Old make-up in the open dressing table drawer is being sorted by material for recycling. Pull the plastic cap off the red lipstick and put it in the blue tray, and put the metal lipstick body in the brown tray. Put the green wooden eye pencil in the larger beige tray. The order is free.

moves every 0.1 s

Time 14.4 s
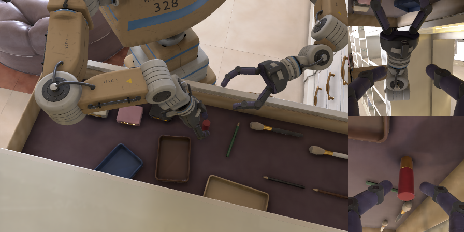C566 R523707335544590502496500600036t500474646i500526647e441639323 L537672343409518463538500407053t500535646i500466646e610661426

Rt500506500i500495500
Rt500505500i500495500
Rt500506500i500495500
Rt500505500i500495500
Rt500505500i500495500
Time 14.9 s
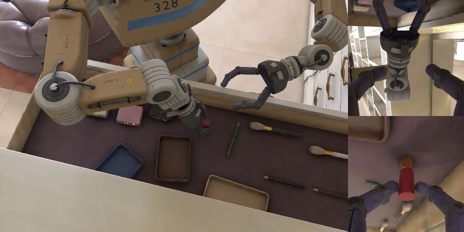C566 R523707335544590502496500600021t500482646i500519647e441639323 L537672343409518463538500407053t500535646i500466646e610661426

R500499501t500505500i500495500
Rt500506498i500492497
Rt500518491i500473487
Rt500529483i500458474
R500497501t500532480i500455469
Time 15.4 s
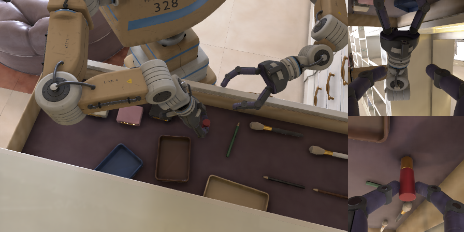C566 R523708335544590502496500600016t500485645i500517646e441639323 L537672343409518463538500407053t500535646i500466646e610661426

R500492501i500454469
R500487501
R500481501t500530482
R499477501i500454468
R499475501
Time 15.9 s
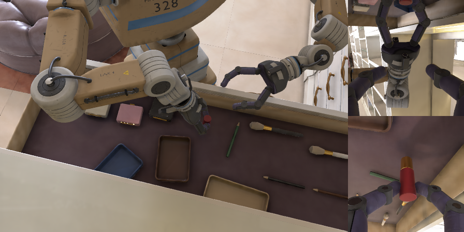C566 R523699335544590502496500600015t500486645i500517646e441635323 L537672343409518463538500407053t500535646i500466646e610661426

R500477501
R500486502
R500494501
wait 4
R499498502
hold
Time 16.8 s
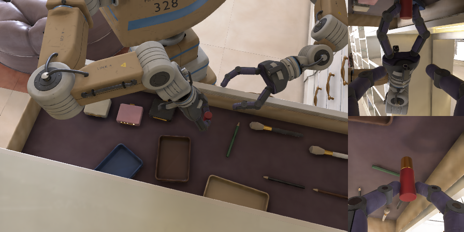C566 R523694335544590502496500600015t500486645i500517646e441631323 L537672343409518463538500407053t500535646i500466646e610661426

R500498502
hold
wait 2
R487487497e487486502 L487498496t500499500
R475475493e474478504 L475498491i500501500
R469469491e468477506 L470500489t500495499i500507499
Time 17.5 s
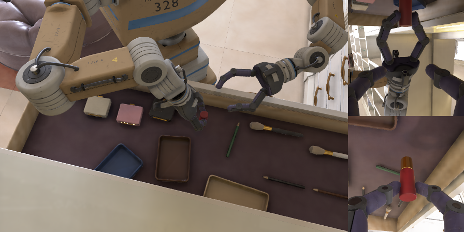C566 R518689334544590501496500600015t500486645i500517646e435626324 L532672340409517463538500407052t500535646i500466646e607661423

R470470491e470479508 L473504490t500499500i500501500
R471469491e471482509 L474508490
R471470491e472484510 L474514491
R471470491e473482513 L475517491
R473472492e477483513 L478516493
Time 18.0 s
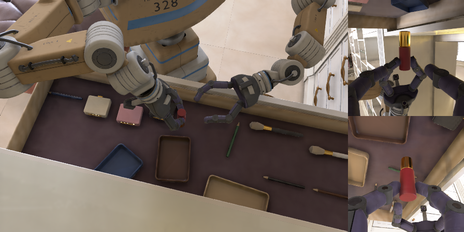C566 R502674328544590501496500600015t500486645i500517646e418616329 L518678334409518463537500407050t500534646i500467646e598664416

R483482496 L487510496
R495492499 L496502500
hold
hold
R500499502
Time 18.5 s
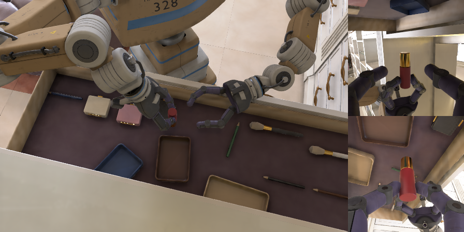C566 R498670326544590502496500600015t500486645i500517646e414614332 L515681333409518463538500407050t500534646i500467646e595665415

hold
hold
L501498501
hold
hold
hold
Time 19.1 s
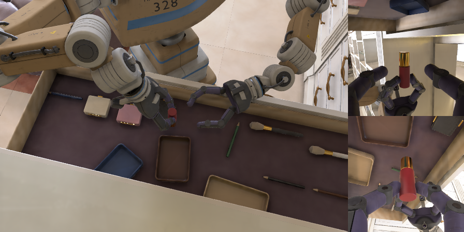C566 R498670327544590502496500600015t500486645i500517646e414614332 L515681333409518463538500407050t500534646i500467646e595665414

L486500498t500498500i500503500
L473501494t500493499i500510499
Rt500529483i500453467 L469502492t500496499i500506499
L476501493499499501500t500489498i500515497
L482501496t500502501i500496501
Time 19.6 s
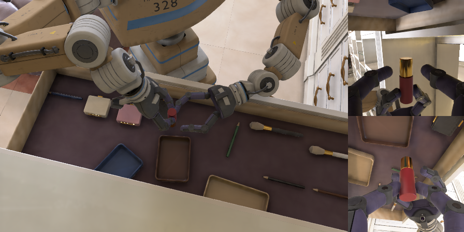C566 R498670326544590502496500600015t500486645i500517646e414614332 L503682329409517463538500407035t500527645i500476645e586666410

L488501498
L494499499
hold
Li500499500
Lt500495500i500505500
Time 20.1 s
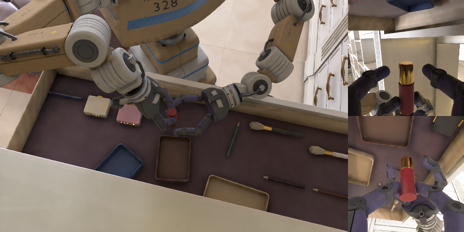C566 R498670327544590502496500600015t500486645i500517646e414614332 L500682328409517462538500408044t500530646i500470647e584666408

L500499502i500505500
Lt500495500i500505500
Lt500495500i500505500
Lt500495500i500505500
Lt500495500i500505500
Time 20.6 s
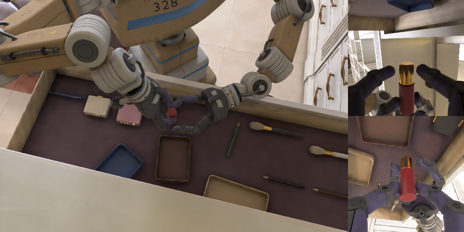C566 R498670327544590502496500600015t500486645i500517646e414614332 L500683328409517462538500408027t500522646i500478647e584666409

Lt500495500i500505500
Lt500495500i500505500
Lt500495500i500505500
Lt500499500i500505500
Lt500494497i500508497
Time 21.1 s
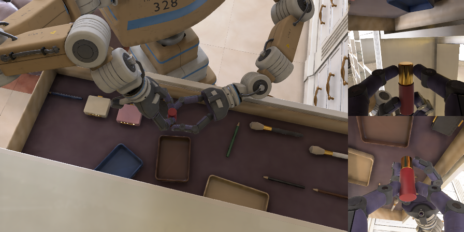C566 R498670327544590502496500600015t500486645i500517646e414614332 L500683328409517462538500408018t500518647i500483647e584666409

Lt500481491i500526487
Lt500469483i500540474
Lt500466480i500544469
hold
Lt500468481
R500495501
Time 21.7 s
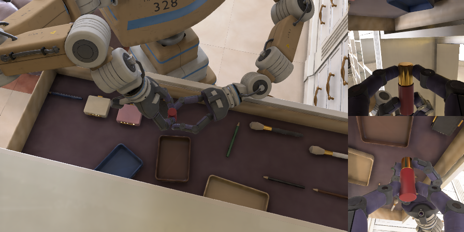C566 R498670327544590502496500600015t500486645i500517646e414614332 L500683328409517462538500408013t500515645i500485646e584666408

R500492501
R500489501e502492503
R500487502e501489505
R501484502e502488505
R501480502e503487505
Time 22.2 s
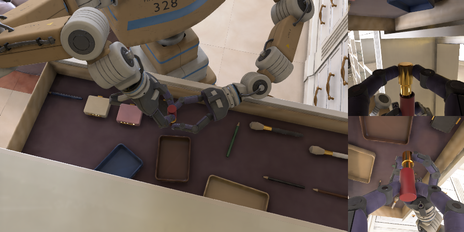C566 R498664327544590502496500600015t500486645i500517646e414610333 L500683328409517462538500408013t500515645i500485646e584666408

R500478502e503484507
R500479502
R500486501
hold
hold
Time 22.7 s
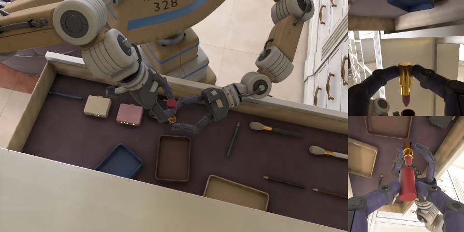C566 R498657326544590502496500600015t500486645i500517646e415604336 L500683328409517462538500408013t500515645i500485646e584666409

hold
R485499501500501500500e487499506
R471501499500504500500e474503510
R468508496500510500500
R475516493500515501500
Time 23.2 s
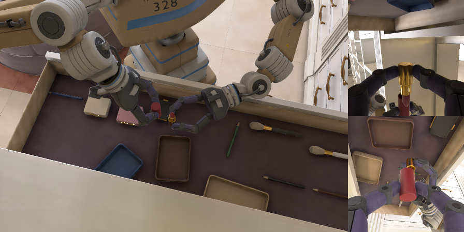C566 R487659324544590497506500600015t500486645i500517646e406607339 L500683328409517462538500408013t500515645i500485646e584666409

R482520492500518501500
R485521491500519500500
R486520491499518500500t500529484i500453466
R485521492499518501500
R485520492500518501500
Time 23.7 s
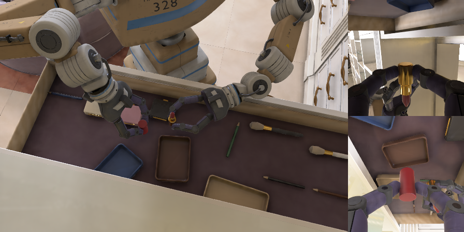C566 R479672318540590483539500592015t500486645i500517646e399614339 L500683328409517462538500408013t500515645i500485646e584666409

R485521491500519500500
R486521492500519500500
R486520492499518500500
R486520492499518500500
R486520491500518500500e500505499
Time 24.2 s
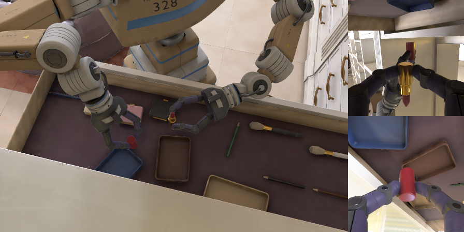C566 R471684313533590470568500574015t500486645i500517646e396620339 L500683328409517462538500408013t500515645i500485646e584666409

R486520491500518501500
R486520491499519501500
R486521492499519500500
R486520492500518500500
R486520491500518500500
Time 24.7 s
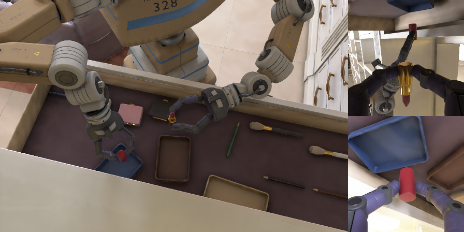C566 R463696307521590462589500547015t500486645i500517646e397623337 L500683328409517462538500408013t500515645i500485646e584666409

R486520490499518500500
R486521491499519501500
R487519492499518501500
R492511496500511500500
hold
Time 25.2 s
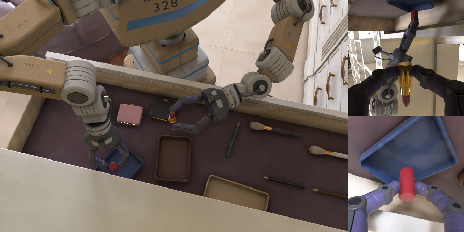C566 R457705302509590458598500521015t500486645i500517646e401626334 L500683328409517462538500408013t500515645i500485646e584666409

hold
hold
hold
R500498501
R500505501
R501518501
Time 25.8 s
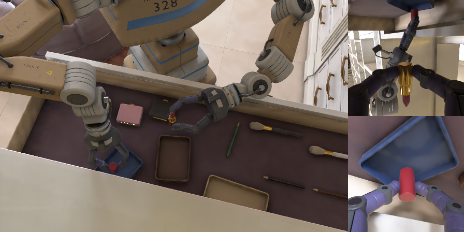C566 R457707302509590457598500521015t500486645i500517646e401627334 L500683328409517462538500408013t500515645i500485646e584666409

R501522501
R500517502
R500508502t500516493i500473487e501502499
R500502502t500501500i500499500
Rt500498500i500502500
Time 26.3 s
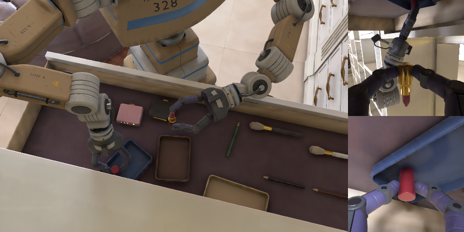C566 R457714302509590457598500521018t500484646i500518646e402629333 L500683328409517462538500408013t500515645i500485646e584666409

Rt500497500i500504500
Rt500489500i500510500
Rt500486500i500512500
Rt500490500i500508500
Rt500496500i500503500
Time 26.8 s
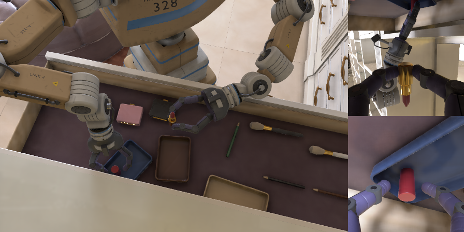C566 R457714302509590457598500521043t500470646i500529646e402629333 L500683328409517462538500408013t500515645i500485646e584666409

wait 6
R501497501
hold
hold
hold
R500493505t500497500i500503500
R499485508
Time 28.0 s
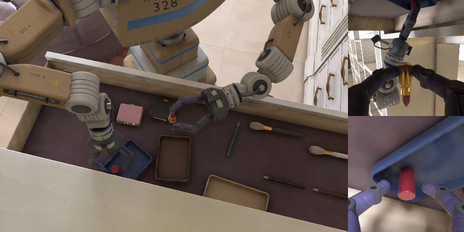C566 R457713302509590458598500521043t500470646i500529646e402629333 L500683328409517462538500408013t500515645i500485646e584666409

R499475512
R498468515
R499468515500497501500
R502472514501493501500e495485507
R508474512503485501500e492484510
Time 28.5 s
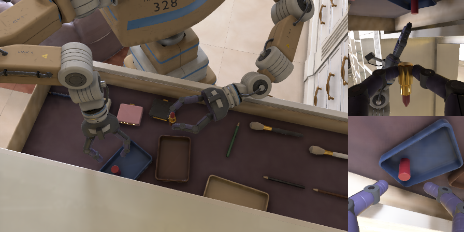C566 R456699309511590458596500526048t500467646i500532646e399623336 L500683328409517462538500408013t500515645i500485646e584666409

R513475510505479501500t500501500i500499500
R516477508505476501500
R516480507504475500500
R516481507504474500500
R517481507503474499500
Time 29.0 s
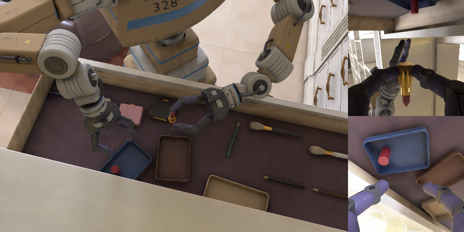C566 R463689313524593471580498560047t500468646i500531646e395620340 L500683328409517462538500408013t500515645i500485646e584666408

R517480507503474498500 Lt500469482i500545468
R516481507502474497500
R517481507501474496500
R517482507500475495500e502495500
R516482507500475494500
